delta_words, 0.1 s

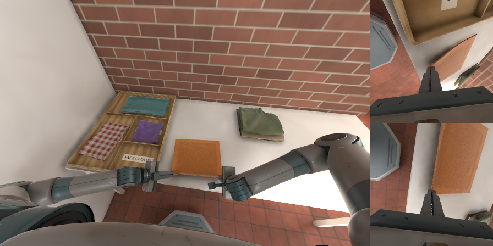R 196 739 235, 3 91 42, 7 -42 90, 3. L -68 736 251, 64 71 28, 7 -42 90, 3. Base. Head 8 50. Camera 1577, 0 77 64, 100 0 0

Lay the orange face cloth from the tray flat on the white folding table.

R down 6 near 10 tipaway 2 tipright 1 open 2 L left 1 down 7 near 14 tipaway 2 close 3 B500500500
